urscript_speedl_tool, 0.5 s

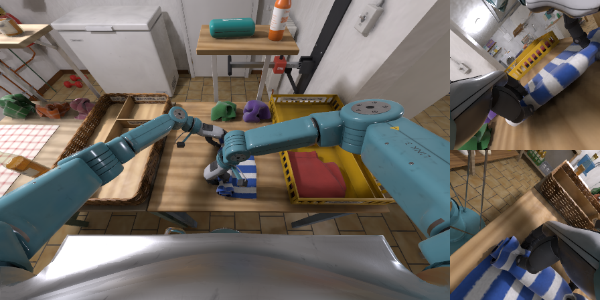R -14 550 210, 28 96 0, -96 28 1, 15, tips 16 35 121, 20 63 123, 4 67 124. L -14 550 380, 33 94 0, -94 33 0, 14, tips 16 -36 121, 21 -63 123, 4 -68 124. Base. Head 0 57. Camera 581, 0 84 54, 100 0 0

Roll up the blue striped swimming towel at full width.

speedl(in_tool([0.000, -0.019, -0.013, -0.23, 0.00, 0.00]), a=5) # right
rq_move(255) # right
set_thumb([0.002, 0.011, -0.002]) # right
set_index([0.001, -0.010, -0.001]) # right
set_middle([0.000, -0.010, -0.001]) # right
speedl(in_tool([0.001, -0.018, -0.013, -0.22, 0.00, 0.00]), a=5) # left
rq_move(255) # left
set_thumb([-0.001, -0.012, -0.003]) # left
set_index([-0.001, 0.009, -0.001]) # left
set_middle([0.000, 0.011, 0.000]) # left
set_base([0.000, 0.000, 0.000])
set_head([0.00, 0.00])
